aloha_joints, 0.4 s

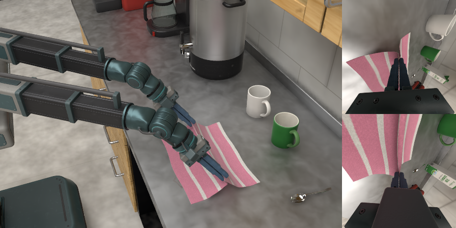R joints 39 138 138 7 -47 -124, 714 -685 65, 59 -36 -72, 77 -1 63, 2. L joints -44 183 154 -13 -48 -49, 720 -430 66, 60 -35 -72, 77 -2 64, 2. Torso joints 629. Camera 351 -1346 890, 24 74 -62, 94 -34 -4
[-0.776, 0.183, 0.154, -0.232, -0.835, -0.850, 0.03, 0.685, 0.138, 0.138, 0.129, -0.817, -2.164, 0.03, 0.629]

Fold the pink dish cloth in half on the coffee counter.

[-0.804, 0.171, 0.143, -0.630, -0.631, -0.642, 0.00, 0.711, 0.125, 0.125, 0.498, -0.577, -2.354, 0.00, 0.630]
